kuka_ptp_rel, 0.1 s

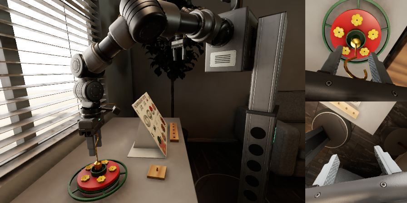R joints 131 -2 -99 107 -67 36 122, 388 27 496, 0 0 -100, 99 -15 0, 70. L joints 30 89 -63 75 -57 7 123, 281 732 147, 0 0 -100, -71 71 0, 52. Torso joints 793. Base. Camera -202 927 410, 68 -70 -20, -72 -69 -3

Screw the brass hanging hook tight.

L: PTP_REL {A1 -0.49, A2 -0.01, A3 0.36, A4 0.06, A5 0.07, A6 -0.02, A7 11.68}
